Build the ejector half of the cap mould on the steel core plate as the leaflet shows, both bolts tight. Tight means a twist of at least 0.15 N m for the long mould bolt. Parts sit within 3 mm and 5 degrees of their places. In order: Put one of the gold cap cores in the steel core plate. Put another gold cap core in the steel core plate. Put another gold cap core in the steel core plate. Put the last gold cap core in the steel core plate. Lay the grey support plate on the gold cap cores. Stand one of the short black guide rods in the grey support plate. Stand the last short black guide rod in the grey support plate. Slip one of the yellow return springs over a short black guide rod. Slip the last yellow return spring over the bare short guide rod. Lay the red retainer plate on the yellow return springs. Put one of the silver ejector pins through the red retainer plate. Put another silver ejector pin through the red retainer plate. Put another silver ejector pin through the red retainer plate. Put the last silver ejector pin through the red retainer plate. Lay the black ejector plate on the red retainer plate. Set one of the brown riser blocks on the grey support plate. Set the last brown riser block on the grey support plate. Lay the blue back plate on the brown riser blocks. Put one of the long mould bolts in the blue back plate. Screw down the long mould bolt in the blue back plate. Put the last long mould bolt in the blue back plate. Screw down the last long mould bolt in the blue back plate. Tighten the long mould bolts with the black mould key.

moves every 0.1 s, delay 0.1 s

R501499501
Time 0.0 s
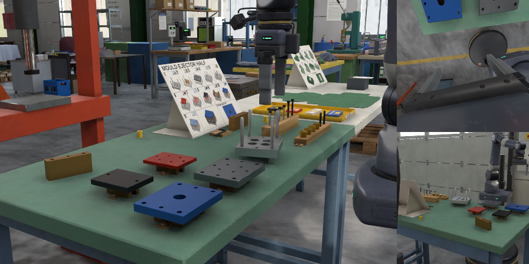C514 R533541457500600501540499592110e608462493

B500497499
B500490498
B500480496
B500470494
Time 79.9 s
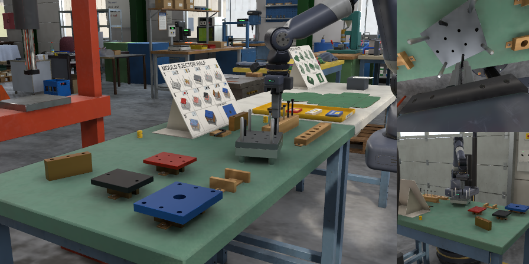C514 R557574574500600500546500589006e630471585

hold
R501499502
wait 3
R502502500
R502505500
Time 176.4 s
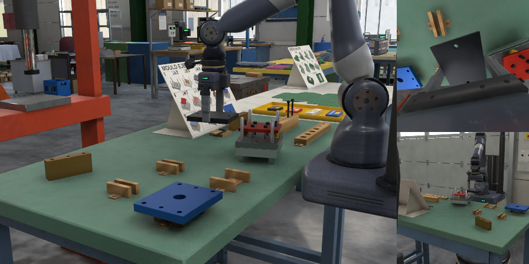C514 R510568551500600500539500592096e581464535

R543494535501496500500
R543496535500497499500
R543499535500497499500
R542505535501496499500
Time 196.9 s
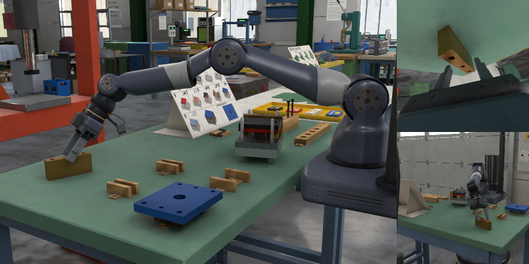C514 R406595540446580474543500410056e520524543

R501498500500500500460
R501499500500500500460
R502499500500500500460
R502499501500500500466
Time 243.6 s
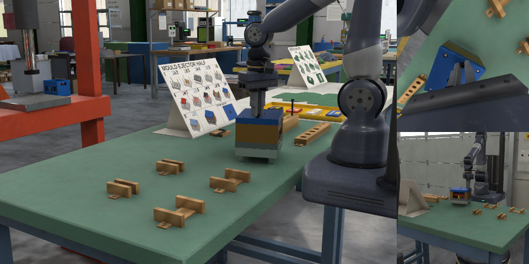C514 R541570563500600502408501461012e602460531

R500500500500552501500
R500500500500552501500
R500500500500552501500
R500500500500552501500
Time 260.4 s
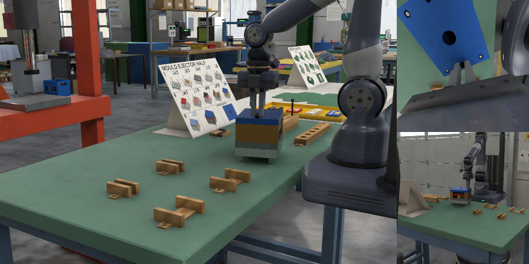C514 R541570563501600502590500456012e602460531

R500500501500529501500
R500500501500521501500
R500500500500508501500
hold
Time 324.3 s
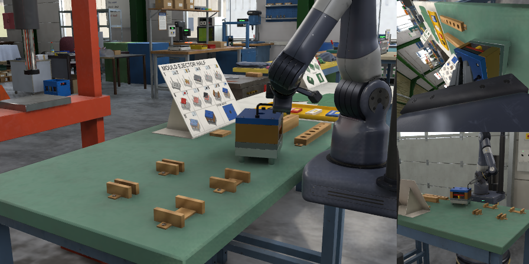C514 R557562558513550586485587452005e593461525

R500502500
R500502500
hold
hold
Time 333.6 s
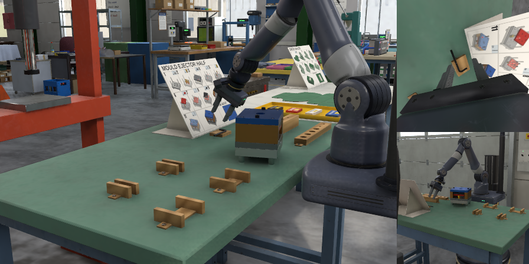C514 R518583639464586536428450547050e577474568

R500461500
R500474499
R500487500
hold
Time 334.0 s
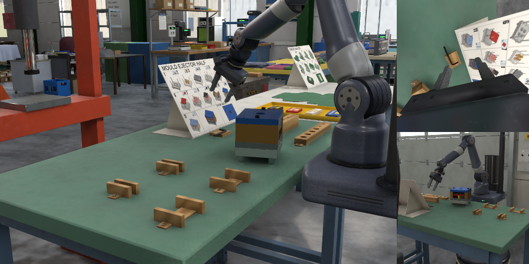C514 R518566639464586536428450547060e582469561

hold
hold
hold
hold
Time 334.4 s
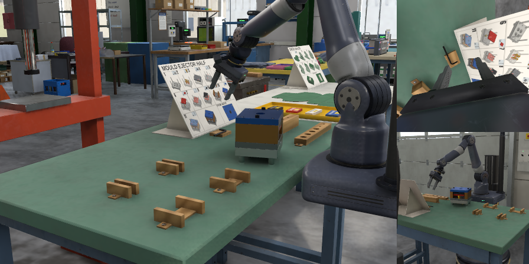C514 R518565639464586536428450547060e582469561

hold
hold
hold
hold
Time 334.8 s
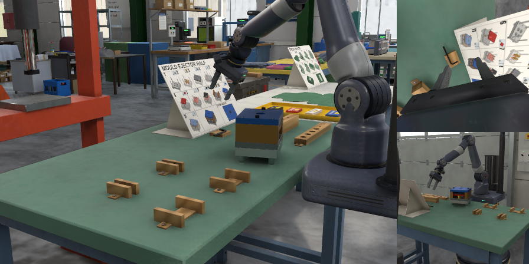C514 R518565639464586536428450547060e582469561

done
